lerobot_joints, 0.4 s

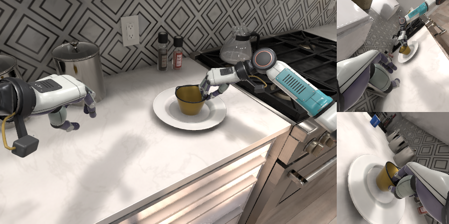R joints 53 42 -28 75 87 -65 -54, 658 -258 67, 31 16 -94, 47 83 29, 0, tips 15 45 121, 22 58 122, 7 57 122, -8 29 64, -17 31 56. L joints 64 53 -36 103 96 -67 -32, 559 175 215, 31 -23 -92, -35 88 -33, 25, tips 15 -28 121, 24 -67 123, 6 -67 123, -8 -31 78, -18 -32 70. Torso joints 404. Camera 159 218 520, 67 -42 -61, -51 -86 3
{"right_j1.pos": 52.8, "right_j2.pos": 42.1, "right_j3.pos": -28.4, "right_j4.pos": 75.2, "right_j5.pos": 86.9, "right_j6.pos": -65.4, "right_j7.pos": -54.4, "right_grip.pos": 0, "right_thumb_x.pos": 14.6, "right_thumb_y.pos": 44.7, "right_thumb_z.pos": 121.3, "right_index_x.pos": 22.5, "right_index_y.pos": 58.3, "right_index_z.pos": 122.0, "right_middle_x.pos": 6.9, "right_middle_y.pos": 57.1, "right_middle_z.pos": 122.5, "right_ring_x.pos": -7.7, "right_ring_y.pos": 28.9, "right_ring_z.pos": 64.1, "right_little_x.pos": -17.0, "right_little_y.pos": 30.7, "right_little_z.pos": 56.4, "left_j1.pos": 63.8, "left_j2.pos": 53.4, "left_j3.pos": -36.1, "left_j4.pos": 102.6, "left_j5.pos": 95.8, "left_j6.pos": -66.6, "left_j7.pos": -31.6, "left_grip.pos": 27, "left_thumb_x.pos": 15.0, "left_thumb_y.pos": -27.6, "left_thumb_z.pos": 121.4, "left_index_x.pos": 23.8, "left_index_y.pos": -67.3, "left_index_z.pos": 122.9, "left_middle_x.pos": 6.5, "left_middle_y.pos": -67.4, "left_middle_z.pos": 122.7, "left_ring_x.pos": -8.4, "left_ring_y.pos": -31.3, "left_ring_z.pos": 78.3, "left_little_x.pos": -17.9, "left_little_y.pos": -31.8, "left_little_z.pos": 70.3, "t1.pos": 404.1}

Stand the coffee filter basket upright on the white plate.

{"right_j1.pos": 52.5, "right_j2.pos": 42.0, "right_j3.pos": -28.4, "right_j4.pos": 75.0, "right_j5.pos": 86.9, "right_j6.pos": -65.1, "right_j7.pos": -54.6, "right_grip.pos": 0, "right_thumb_x.pos": 13.8, "right_thumb_y.pos": 59.8, "right_thumb_z.pos": 114.2, "right_index_x.pos": 21.6, "right_index_y.pos": 51.2, "right_index_z.pos": 119.9, "right_middle_x.pos": 5.9, "right_middle_y.pos": 46.1, "right_middle_z.pos": 117.5, "right_ring_x.pos": -7.9, "right_ring_y.pos": 29.2, "right_ring_z.pos": 62.7, "right_little_x.pos": -16.5, "right_little_y.pos": 30.6, "right_little_z.pos": 57.4, "left_j1.pos": 63.8, "left_j2.pos": 53.4, "left_j3.pos": -36.1, "left_j4.pos": 102.6, "left_j5.pos": 95.8, "left_j6.pos": -66.6, "left_j7.pos": -31.6, "left_grip.pos": 27, "left_thumb_x.pos": 15.2, "left_thumb_y.pos": -26.7, "left_thumb_z.pos": 121.8, "left_index_x.pos": 23.5, "left_index_y.pos": -67.6, "left_index_z.pos": 123.4, "left_middle_x.pos": 6.5, "left_middle_y.pos": -67.6, "left_middle_z.pos": 122.5, "left_ring_x.pos": -8.4, "left_ring_y.pos": -31.1, "left_ring_z.pos": 77.2, "left_little_x.pos": -17.6, "left_little_y.pos": -32.0, "left_little_z.pos": 71.0, "t1.pos": 404.1}
